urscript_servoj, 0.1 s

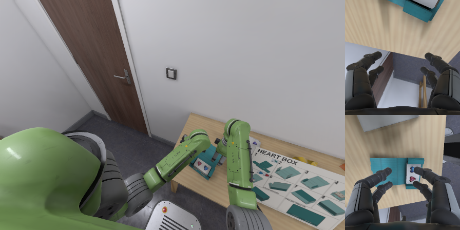R joints -15 -21 82 51 119 151 -36, 456 -93 139, -4 1 -100, -98 20 4, 47, tips 18 -31 146, 18 32 147, -18 32 147, -18 -32 147. L joints -29 -41 88 57 22 -127 73, 437 112 115, 22 32 -92, -97 -4 -25, 93, tips 19 56 147, 18 -53 147, -18 -53 147, -18 52 147. Torso joints 732. Base. Head 24 47. Camera 103 33 778, 62 28 -73, 41 -91 0
servoj([-0.2593, -0.3751, 1.4399, 0.8828, 2.0726, 2.6312, -0.6232]) # right
rq_move(160) # right
set_thumb([0.018, -0.031, 0.146]) # right
set_index([0.018, 0.032, 0.147]) # right
set_middle([-0.018, 0.032, 0.147]) # right
set_ring([-0.018, -0.032, 0.147]) # right
servoj([-0.5012, -0.7095, 1.5443, 0.9945, 0.3790, -2.2089, 1.2723]) # left
rq_move(66) # left
set_thumb([0.019, 0.056, 0.147]) # left
set_index([0.018, -0.053, 0.147]) # left
set_middle([-0.018, -0.053, 0.147]) # left
set_ring([-0.018, 0.052, 0.147]) # left
set_torso([0.732])
set_base([0.000, 0.000, 0.0000])
set_head([0.4241, 0.8238])

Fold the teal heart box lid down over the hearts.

servoj([-0.2343, -0.1871, 1.3367, 0.7653, 2.1008, 2.6128, -0.6104]) # right
rq_move(180) # right
set_thumb([0.018, -0.024, 0.145]) # right
set_index([0.018, 0.024, 0.145]) # right
set_middle([-0.018, 0.024, 0.145]) # right
set_ring([-0.018, -0.024, 0.145]) # right
servoj([-0.5808, -0.8536, 1.4954, 1.1869, 0.2717, -2.1099, 0.9833]) # left
rq_move(95) # left
set_thumb([0.019, 0.050, 0.147]) # left
set_index([0.018, -0.042, 0.147]) # left
set_middle([-0.018, -0.041, 0.147]) # left
set_ring([-0.018, 0.040, 0.147]) # left
set_base([0.000, 0.000, 0.0003])
